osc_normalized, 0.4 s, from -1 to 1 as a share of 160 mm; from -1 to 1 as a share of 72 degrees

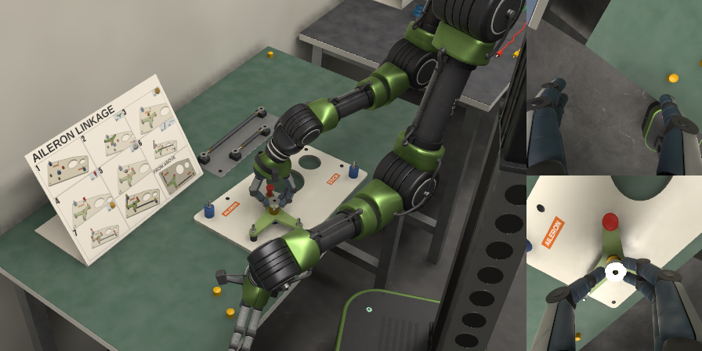R 439 156 79, -6 -3 -100, -92 -39 7, 22, tips 0 -20 145, 12 19 147, -12 19 146. L 413 564 108, 23 24 -94, 16 -97 -20, 126, tips 0 75 145, 12 -74 147, -12 -74 147. Base. Camera 196 1390 1270, 16 -73 -66, -97 -24 2

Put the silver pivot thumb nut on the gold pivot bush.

[0.005, -0.001, -0.048, -0.001, 0.003, 0.000, 0.89, 0.000, 0.000, 0.000, 0.000, 0.000, 0.000, 0.000, 0.000, 0.000, 0.000, 0.000, 0.000, 0.000, 0.000, 0.000, -1.00, 0.000, 0.000, 0.000, 0.000, 0.000, 0.000, 0.000, 0.000, 0.000, 0.000, 0.000, 0.000]
